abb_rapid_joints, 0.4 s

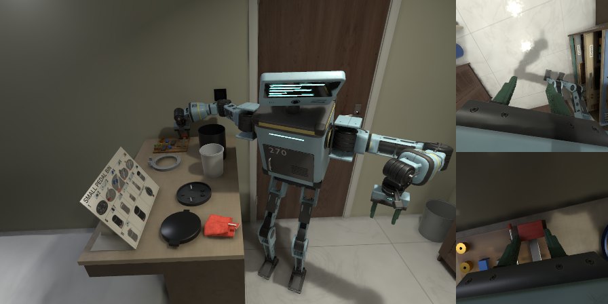R joints 118 133 -101 76 -116 85 -84, -81 -825 931, -33 -19 -92, -50 86 0, 49. L joints 115 92 -83 123 97 -99 31, 341 450 1041, 0 -1 -100, -1 -100 1, 60. Torso joints 453. Base. Camera 1257 345 1773, -74 -45 -50, -49 87 -5
T_ROB_R: MoveAbsJ [118.1,133.2,-100.8,76.2,-116.2,85.4,-84.5], vmax, fine, tool0;
T_ROB_R: g_MoveTo 48.6;
T_ROB_L: MoveAbsJ [115.5,91.6,-83.2,123.0,96.5,-99.4,31.2], vmax, fine, tool0;
T_ROB_L: g_MoveTo 59.9;
Set_torso [452.9];
Set_base [0.0,0.0,0.0];

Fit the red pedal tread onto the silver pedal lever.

T_ROB_R: MoveAbsJ [119.4,132.4,-103.6,74.1,-116.0,83.4,-84.8], vmax, fine, tool0;
T_ROB_R: g_MoveTo 38.7;
T_ROB_L: MoveAbsJ [115.6,91.3,-83.0,123.3,96.6,-99.7,31.9], vmax, fine, tool0;
Set_base [0.0,-0.1,0.0];
